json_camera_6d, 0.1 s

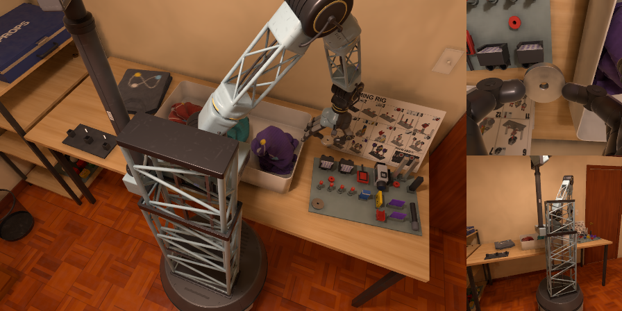R 400 -68 1280, 0 61 79, -93 -28 22, 41, tips 0 -34 158, 30 96 176, 0 31 161, -30 95 176. Base. Camera 1181, 0 -61 -79
{"arm": {"position": [0.400, -0.068, 1.280], "rotation": [-0.355, 0.742, -0.569, -0.935, -0.280, 0.218], "gripper": 0.041, "thumb": [0.000, -0.034, 0.158], "index": [0.030, 0.096, 0.176], "middle": [0.000, 0.031, 0.161], "ring": [-0.030, 0.095, 0.176]}, "base": [0.000, 0.000, 0.000]}

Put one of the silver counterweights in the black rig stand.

{"arm": {"position": [0.363, -0.105, 1.305], "rotation": [-0.426, 0.716, -0.553, -0.905, -0.338, 0.259], "gripper": 0.026, "thumb": [0.000, -0.025, 0.155], "index": [0.030, 0.095, 0.176], "middle": [0.000, 0.018, 0.155], "ring": [-0.030, 0.095, 0.176]}, "base": [0.000, 0.000, 0.000]}
